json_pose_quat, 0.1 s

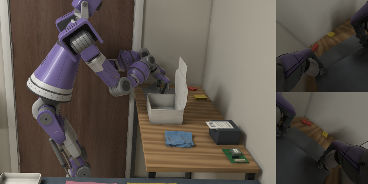R 557 12 42, 0 0 -100, 98 -18 0, 0, tips 15 37 126, 21 51 126, 4 49 126, -12 47 122. L 589 180 44, 0 0 -100, -99 15 0, 0, tips 14 -46 123, 21 -50 125, 4 -48 125, -13 -47 122. Base. Camera -145 -1875 748, 26 91 -33, 96 -26 6
{"right": {"position": [0.557, 0.012, 0.042], "rotation": [0.002, -0.767, -0.642, 0.000], "gripper": 0.000, "thumb": [0.015, 0.037, 0.126], "index": [0.021, 0.051, 0.126], "middle": [0.004, 0.049, 0.126], "ring": [-0.012, 0.047, 0.122]}, "left": {"position": [0.589, 0.180, 0.044], "rotation": [0.003, -0.651, 0.759, 0.000], "gripper": 0.000, "thumb": [0.014, -0.046, 0.123], "index": [0.021, -0.050, 0.125], "middle": [0.004, -0.048, 0.125], "ring": [-0.013, -0.047, 0.122]}, "base": [0.000, 0.000, 0.000]}

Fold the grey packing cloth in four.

{"right": {"position": [0.557, 0.009, 0.055], "rotation": [0.002, -0.767, -0.641, 0.001], "thumb": [0.017, 0.060, 0.118], "index": [0.020, 0.038, 0.121], "middle": [0.005, 0.043, 0.123], "ring": [-0.012, 0.048, 0.122]}, "left": {"position": [0.588, 0.179, 0.057], "rotation": [0.002, -0.655, 0.755, 0.002], "thumb": [0.017, -0.061, 0.117], "index": [0.020, -0.039, 0.121], "middle": [0.005, -0.045, 0.122], "ring": [-0.013, -0.048, 0.122]}}
